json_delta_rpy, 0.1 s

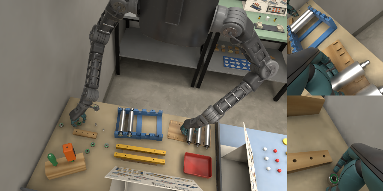R 376 -411 15, 0 0 -100, 76 -65 0, 22, tips 15 21 124, 15 73 126, 6 43 74, -10 40 66. L 207 239 27, -1 20 -98, -8 98 20, 39, tips 15 -20 124, 21 -74 126, 4 -74 125, -13 -75 122. Base. Camera 981 114 1211, -61 -15 -78, -30 95 6

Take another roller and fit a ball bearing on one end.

{"right": {"grip": 0.17, "thumb": {"thumb_x": 0.0, "thumb_y": 2.0, "thumb_z": 0.0}, "index": {"index_x": 0.0, "index_y": -2.8, "index_z": 0.0}}, "left": {"grip": 0.31, "thumb": {"thumb_x": 0.0, "thumb_y": -2.9, "thumb_z": 0.0}, "index": {"index_x": 0.0, "index_y": 3.1, "index_z": 0.0}, "middle": {"middle_x": 0.0, "middle_y": 2.5, "middle_z": 0.0}, "ring": {"ring_x": 0.0, "ring_y": 3.0, "ring_z": -0.5}}}
